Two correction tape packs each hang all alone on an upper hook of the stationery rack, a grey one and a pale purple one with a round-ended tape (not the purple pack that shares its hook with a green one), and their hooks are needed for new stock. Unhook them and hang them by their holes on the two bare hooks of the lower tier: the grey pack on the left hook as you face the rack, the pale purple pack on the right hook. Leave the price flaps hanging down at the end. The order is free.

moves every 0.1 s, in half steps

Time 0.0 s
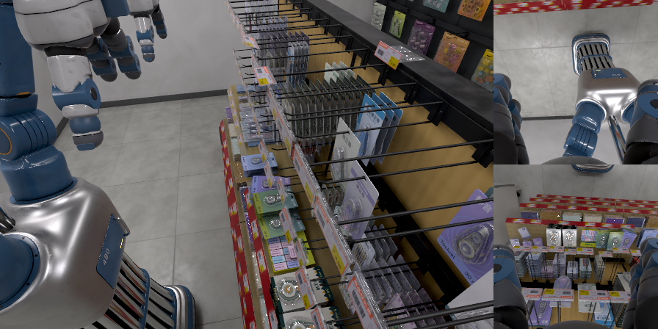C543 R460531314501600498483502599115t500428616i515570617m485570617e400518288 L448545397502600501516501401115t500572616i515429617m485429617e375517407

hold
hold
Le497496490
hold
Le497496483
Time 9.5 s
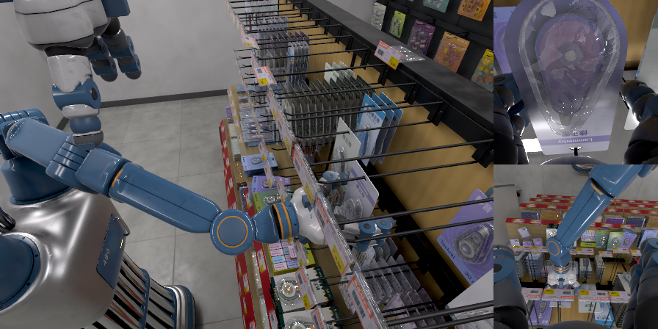C543 R460531314501600498483503599115t500428616i515570617m485570617e400519288 L545589320598495518482501598086t500555616i515447617m485447617e422581339

Lt500495500i500505500m500505500
Lt500495500i500506500m500506500
Lt500495500
Lt500495500i500505500m500505500
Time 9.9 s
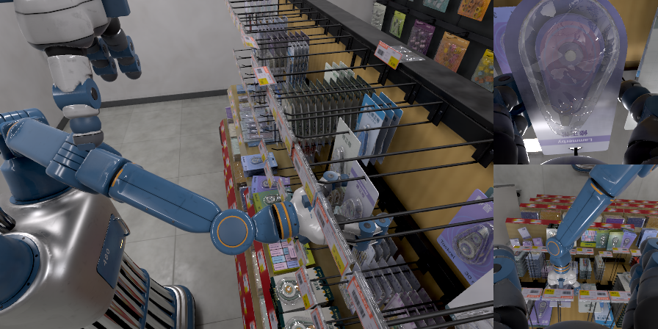C543 R460531314501600498483503599115t500428616i515570617m485570617e400519288 L545589320598495518482501598076t500550616i515452617m485452617e422581339

Lt500495500i500505500m500505500
Lt500495500i500505500m500505500
Lt500495500i500505500m500505500
Lt500495500i500505500m500505500
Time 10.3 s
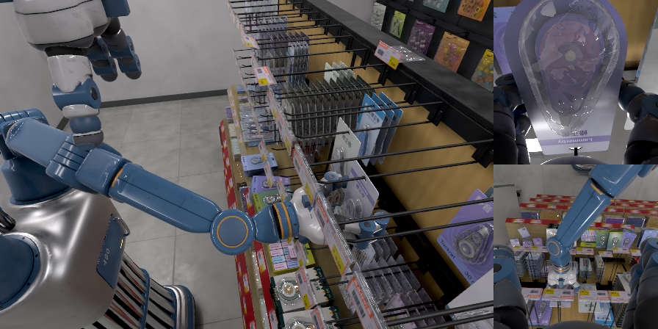C543 R460531314501600498483503599115t500428616i515570617m485570617e400519288 L545589320598495518482502598067t500546616i515456617m485456617e422581339

Lt500495500i500505500m500505500
Lt500495500i500505500m500505500
Lt500501500i500505500m500499500
Lt500499500i500501500m500501500
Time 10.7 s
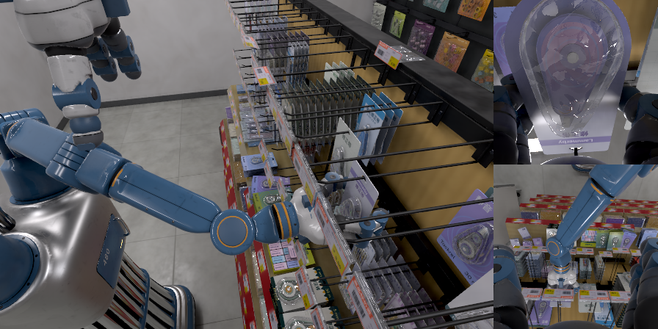C543 R460531314501600498483503599115t500428616i515570617m485570617e400519288 L545589320598495518482501598059t500542616i515461617m485460617e422581339

Lt500492498i500505499m500506499
Lt500484496i500509498m500512498
Lt500480494i500514496m500516496
Lt500482494i500515496m500515496
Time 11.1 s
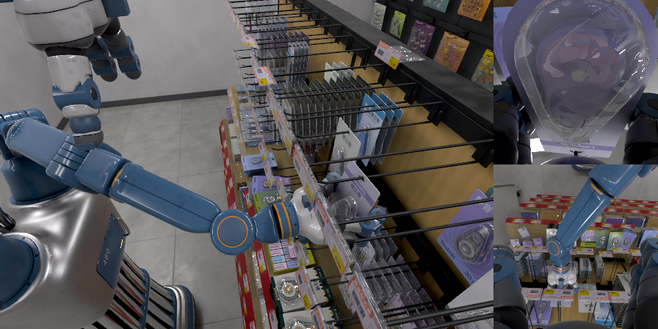C543 R460531314501600498483503599115t500428616i515570617m485570617e400519288 L545589320598495518482501598041t500531613i515468616m485467616e422581339

Lt500487496i500513497m500514497
Lt500491498i500511498m500511498
Lm500510498
Lt500493499i500508498
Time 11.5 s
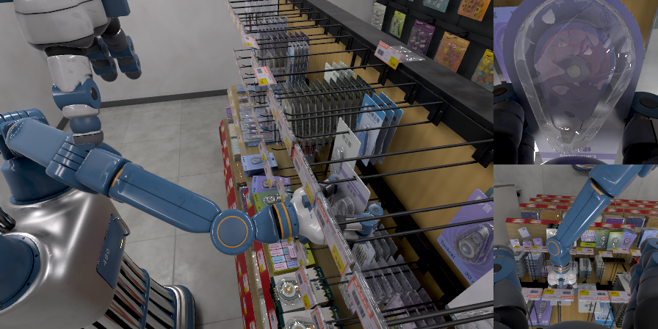C543 R460531314501600498483503599115t500428616i515570617m485570617e400519288 L545589320598495518482501598027t500524611i515475614m485475615e422581339

hold
Lt500492498
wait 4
L497498500
hold
L498498499
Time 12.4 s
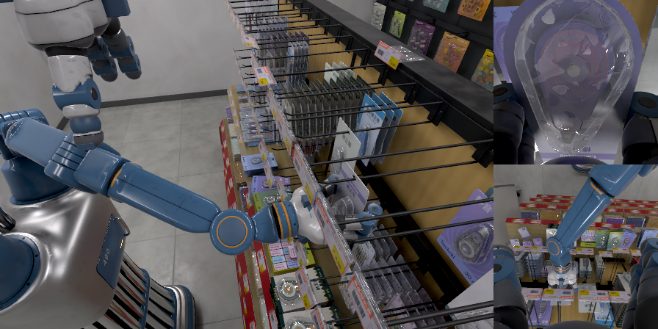C543 R460531314501600498483503599115t500428616i515570617m485570617e400519288 L544588320598495518482501598026t500524612i515476614m485475614e422581339

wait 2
Lt500495498i500506498m500506498
Lt500498500i500502500m500502500
Lt500501500i500499500m500499500
Lt500501500i500498500
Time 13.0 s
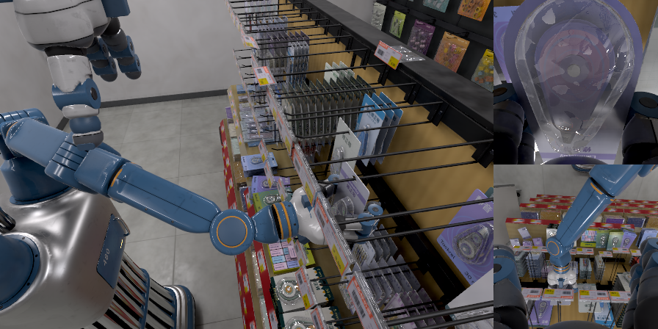C543 R460531314501600498483503599115t500428616i515570617m485570617e400519288 L544588320598495518482502598028t500525612i515475615m485474615e422581339

Lt500501500i500498500m500498500
Lt500501500i500498500m500498500
Lt500506501i500494501m500494501
Lt500516503i500485502m500485502
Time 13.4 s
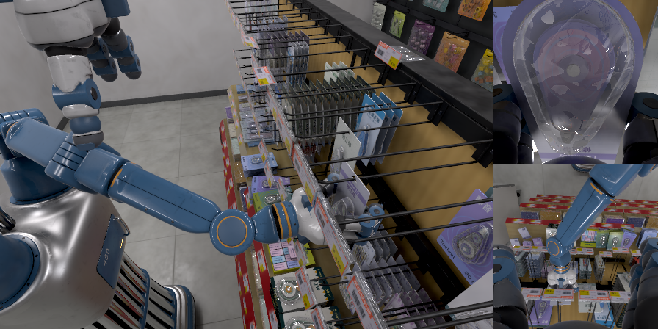C543 R460531314501600498483503599115t500428616i515570617m485570617e400519288 L544588320598495518482501598037t500529613i515470615m485470615e422581339

Lt500526502i500476501m500476501
Lt500530501i500474501m500473501
Lt500521500m500481500
Lt500510500i500489500m500490500
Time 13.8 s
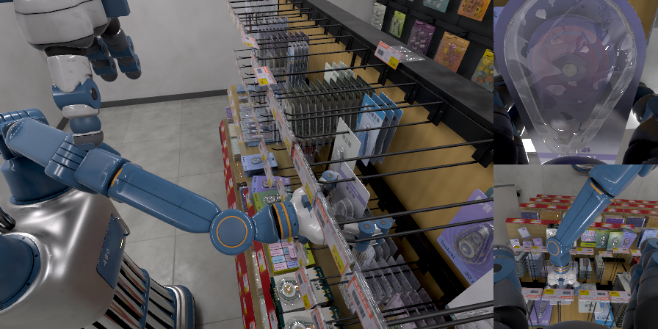C543 R460531314501600498483503599115t500428616i515570617m485570617e400519288 L544588320598495518482501598088t500557615i515446617m485445617e422581339

Li500496500m500497500
hold
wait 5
L493498500498494499500
L487498498498488499500
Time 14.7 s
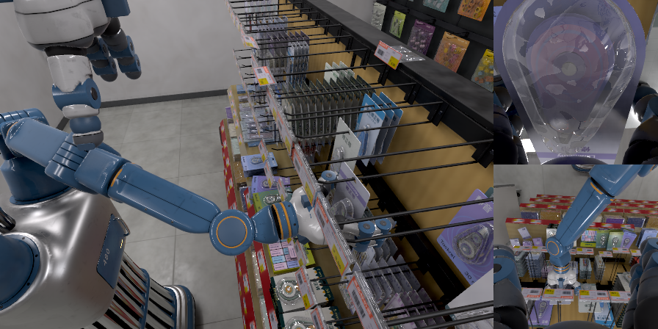C543 R460531314501600498483503599115t500428616i515570617m485570617e400519288 L544588320598495520480502598091t500558616i515444617m485444617e422581339

L485500497500486500500
L485500497500486500500
L485500497500486500500
L486500500500488500500
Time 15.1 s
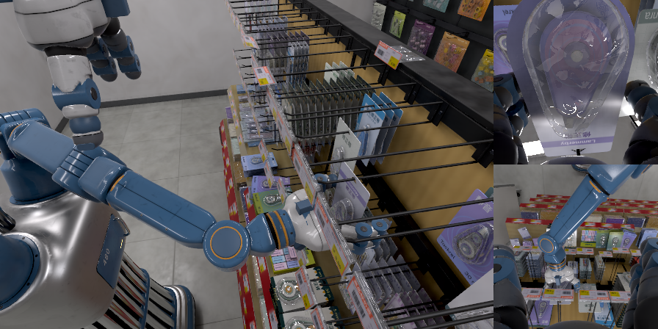C543 R460531314501600498483503599115t500428616i515570617m485570617e400519288 L541588319595495530470502595091t500558616i515444617m485444617e423588339

L490502503500492500500
hold
hold
hold
hold
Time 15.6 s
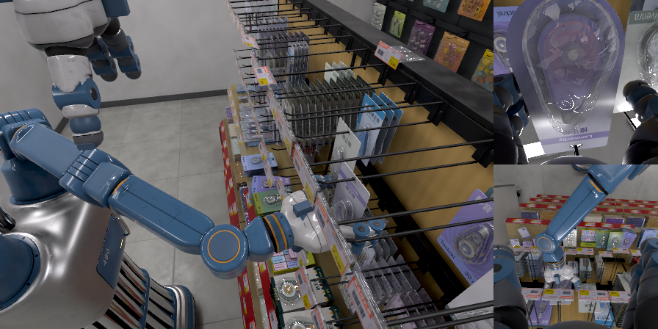C543 R460531314501600498483503599115t500428616i515570617m485570617e400519288 L539589319594495534466502594091t500558616i515444617m485444617e423591339

L495498497
L492500494
L492498494
L496500499
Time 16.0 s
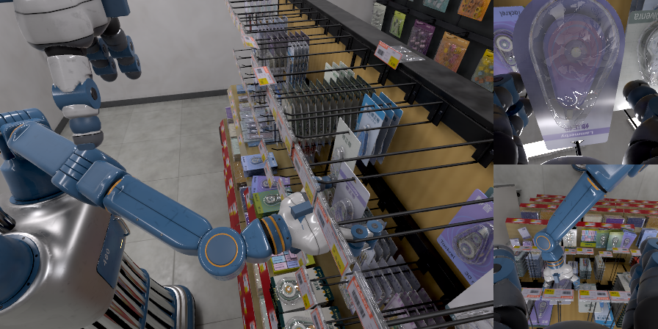C543 R460531314501600498483503599115t500428616i515570617m485570617e400519288 L538589318594495534466502594091t500558616i515444617m485444617e422588338

hold
hold
Lt500496500i500503500m500503500
Lt500494500i500506500m500505500
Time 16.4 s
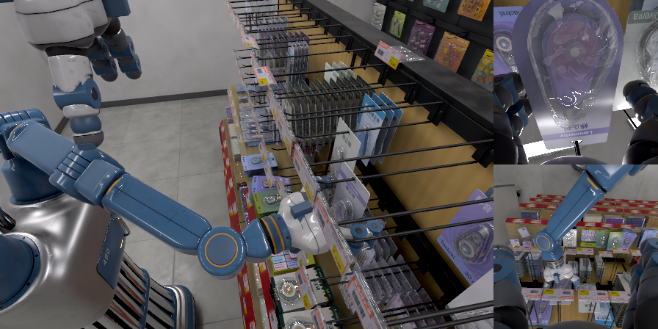C543 R460531314501600498483503599115t500428616i515570617m485570617e400519288 L538589319594495534466502594091t500557616i515444617m485444617e422587337

hold
Lt500494500i500506500m500505500
Lt500494500i500506500m500505500
Lt500494500i500505500m500505500
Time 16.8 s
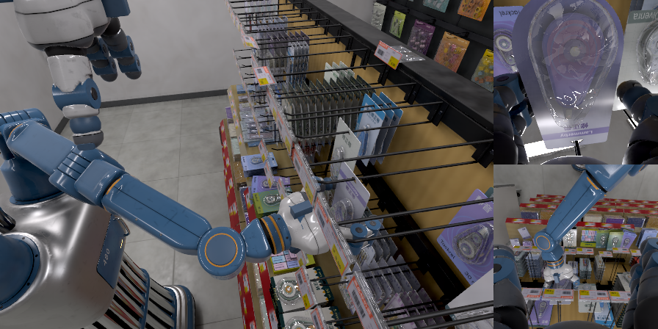C543 R460531314501600498483503599115t500428616i515570617m485570617e400519288 L538589319594495534466502594078t500551616i515451617m485449617e422587337

Lt500495500i500506500m500505500
Lt500495500i500505500m500505500
Lt500495500i500505500m500505500
Lt500495500i500505500m500505500
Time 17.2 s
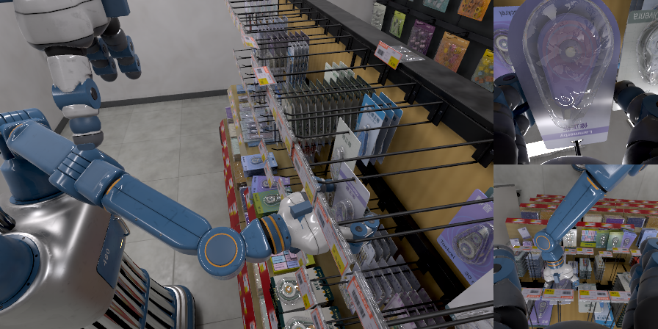C543 R460531314501600498483503599115t500428616i515570617m485570617e400519288 L538589319594495534466502594067t500545616i515456617m485454617e422587337

Lt500495500i500505500m500505500
Lt500501500i500500501m500505500
Lt500499500i500500501m500501500
Lt500493499i500505499m500505499
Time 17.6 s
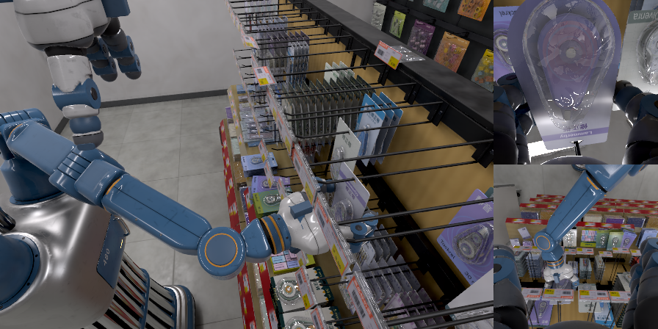C543 R460531314501600498483503599115t500428616i515570617m485570617e400519288 L538589319594495534466502594063t500544616i515458618m485458617e422587337

Lt500484497i500512498m500509499
Lt500480494i500517496m500514497
Lt500483495i500514497m500513497
Lt500483495i500514497m500515497
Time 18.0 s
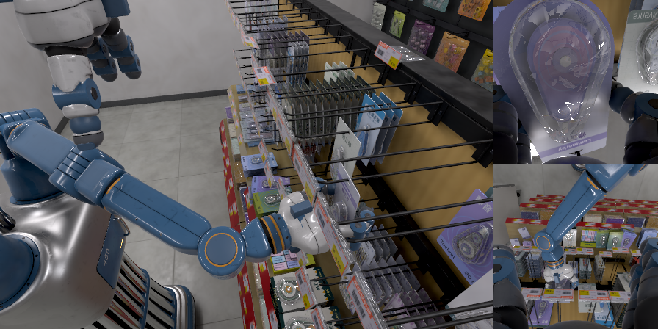C543 R460531314501600498483503599115t500428616i515570617m485570617e400519288 L538589319594495534466502594046t500535614i515466616m485467616e422587337

Lt500484495i500513497m500510498
Lt500484495i500511498
L498500499t500483494m500506499
Li500508499
hold
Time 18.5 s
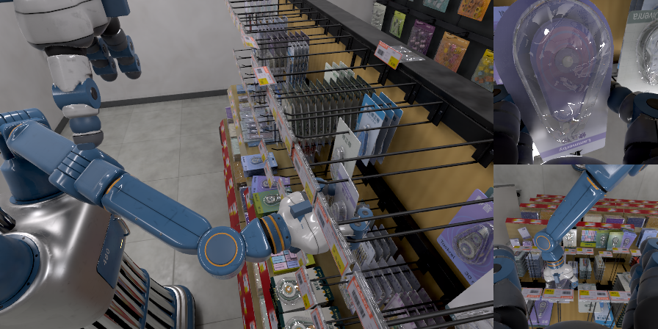C543 R460531314501600498483503599115t500428616i515570617m485570617e400519288 L538589319594495534466502594040t500533615i515470615m485472615e422587337

hold
L478500499503494512500
L457500499504490525500
L445498495502492528500
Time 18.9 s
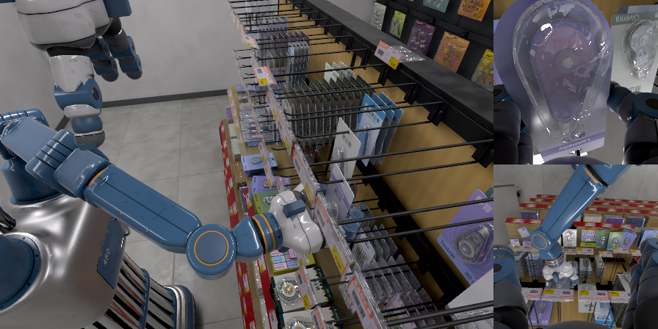C543 R460531314501600498483503599115t500428616i515570617m485570617e400519288 L533589319593505537463497593039t500533615i515470615m485472615e418578335

L446498493499494529500e462424485
L453498493497494525500
L464496496496496519500
L471492496498498513500
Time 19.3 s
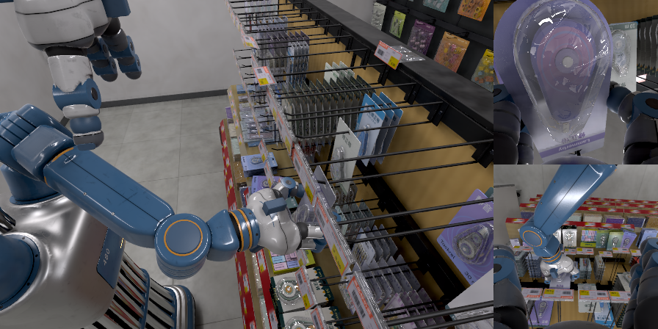C543 R460531314501600498483502599115t500428616i515570617m485570617e400519288 L524588317589521540461493592039t500533615i515470615m485472615e411564333

L474490496500500510500
L475490497
L480490498499500502500
L484494498498498499500
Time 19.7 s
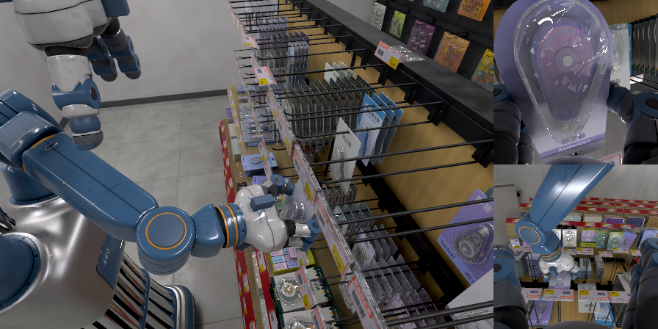C543 R460531314501600498483503599115t500428616i515570617m485570617e400519288 L519586317589524539461492592039t500533614i515470615m485472615e408557333

L488496496500498497500
hold
L497498500501500498500
hold
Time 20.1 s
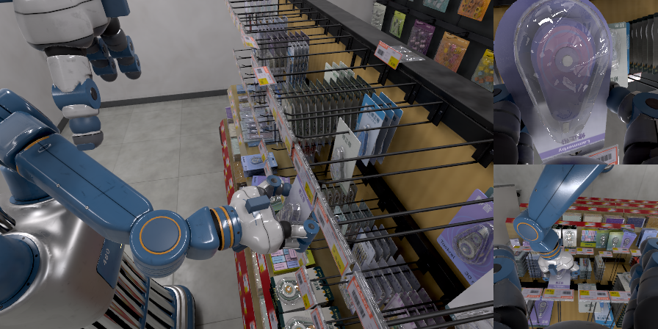C543 R460531314501600498483503599115t500428616i515570617m485570617e400519288 L518586316589523540461492592039t500533614i515470615m485472615e407557333

hold
L502514504500502497500
L505528506498502496500
L502528504
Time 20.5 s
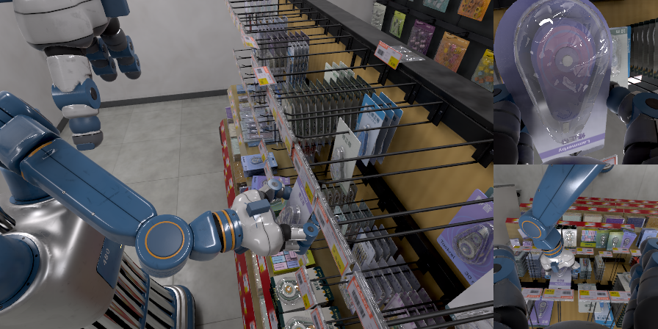C543 R460531314501600498483503599115t500428616i515570617m485570617e400519288 L518589317590521539462493592039t500533614i515470615m485472615e407557332

L499522502m500504500
L488516499
L477512498
L461516506e466476483
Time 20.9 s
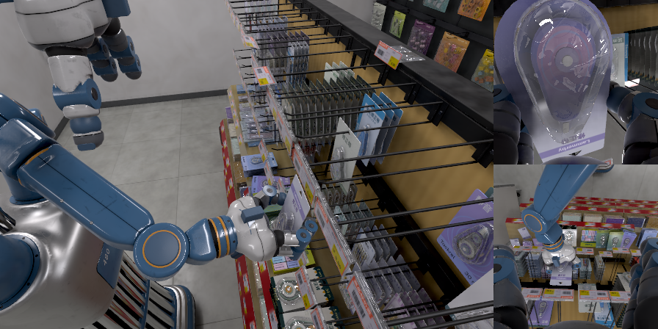C543 R460531314501600498483503599115t500428616i515570617m485570617e400519288 L515593317590521539462493592039t500533614i515470615m485471615e405557331

L449528520e457470481
L450538536499500502500
L461550548499500504500
L470560559500500507500
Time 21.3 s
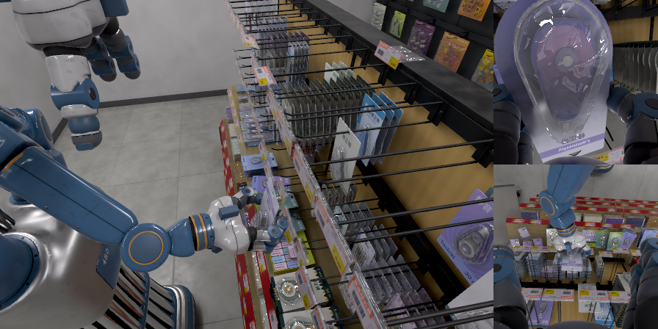C543 R460531314501600498483502599115t500428616i515570617m485570617e400518288 L506603326589523538462493592039t500532614i515470615m485471616e398551328

L473566565497500510500
L476568569497498510500
L477570570499498512500e502508497
L477572570499500512500e506512495
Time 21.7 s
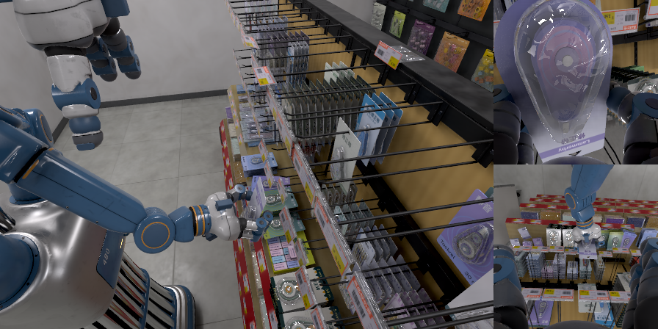C543 R460531314501600498483502599115t500428616i515570617m485570617e400518288 L501618341587531538463491592039t500532614i515470615m485471616e397551328

L478570568499500509500e514514500
L480568569499498509500
L481568568499500512500
L484562567498500513500
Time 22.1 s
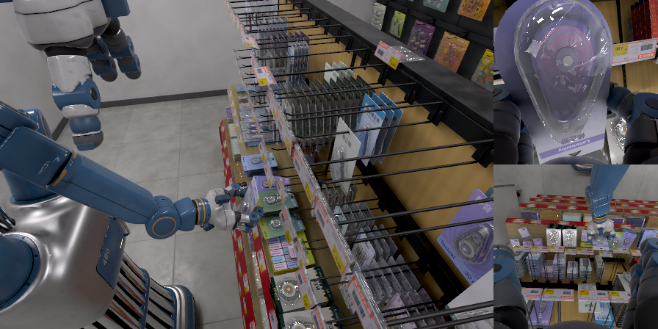C543 R460531314501600498483502599115t500428616i515570617m485570617e400518288 L496633356585538538463489592039t500532614i515471615m485471616e401554329

L487560567498500513500
L488562568498500513500
L487562569498500513500
L486562571498500513500
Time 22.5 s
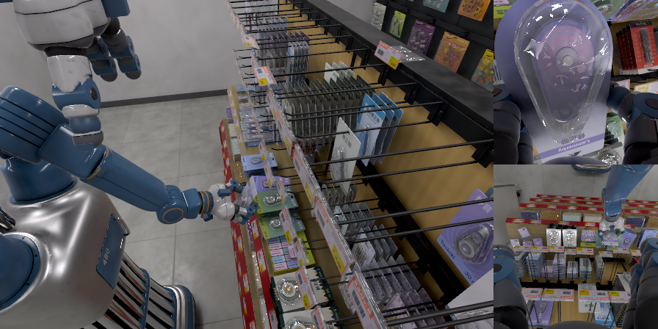C543 R460531314501600498483502599115t500428616i515570617m485570617e400518288 L494647371580546537464487593039t500532614i515471615m485471616e410557335

L486560571497500510500
L486560571499500512500
L488558568498500513500
L506548553497500510500
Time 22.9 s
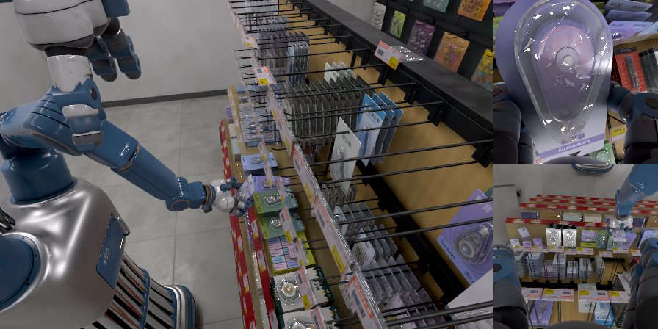C543 R460531314501600498483502599115t500428616i515570617m485570617e400518288 L492660386576554537466485593039t500532614i515471615m485471616e420562346

L527534534497500508500
L542520517499500504500
L547508509500500503500
L548502505
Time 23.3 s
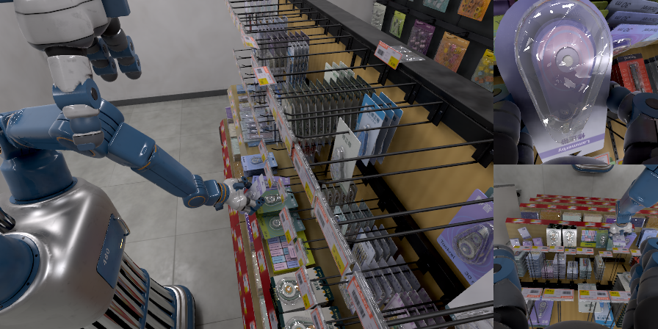C543 R460531314501600498483502599115t500428616i515570617m485570617e400518288 L501664389574556537466485593039t500532614i515471615m485471616e425568350

L545500505
L538494505500500497500
L531486505502500494500
L526480504501500491500e505500511
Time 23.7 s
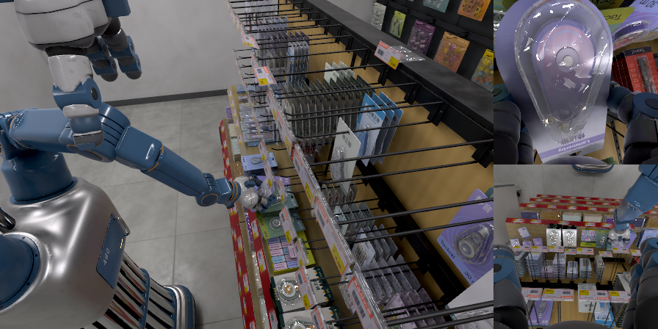C543 R460531314501600498483503599115t500428616i515570617m485570617e400518288 L509662391576554537466485593039t500532614i515471615m485471616e426572351

L522476504500500493500e503494512
L515476503500500493500
L510480500
L506488499
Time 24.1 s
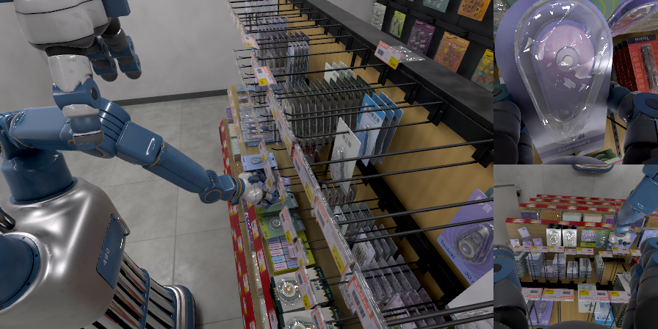C543 R460531314501600498483503599115t500428616i515570617m485570617e400518288 L513658391578551537465486593039t500532614i515471615m485471616e427571352

hold
hold
L502502501
L502504501501498498500
L504504501
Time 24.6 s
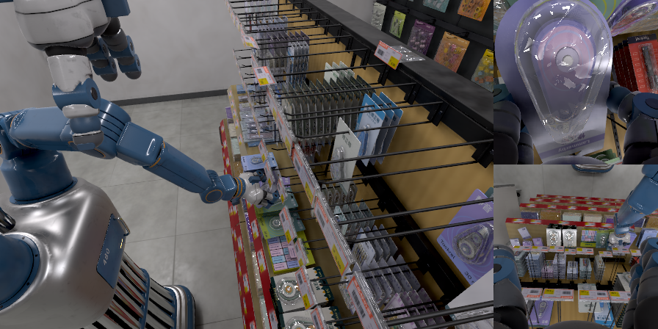C543 R460531314501600498483503599115t500428616i515570617m485570617e400518288 L513658391578551537465486593039t500532614i515471615m485471616e427571352

L506502502
L503502502
L502504501t500484493i499506499m499505499
L503504500
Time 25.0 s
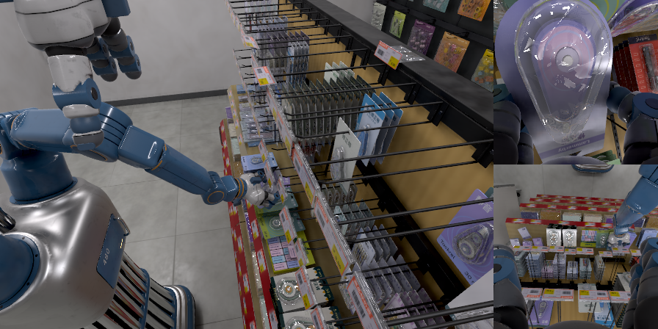C543 R460531314501600498483503599115t500428616i515570617m485570617e400518288 L514659391578550538464486592039t500532614i515471615m485471616e427573352

L504504501
L507504500
L509504501
hold
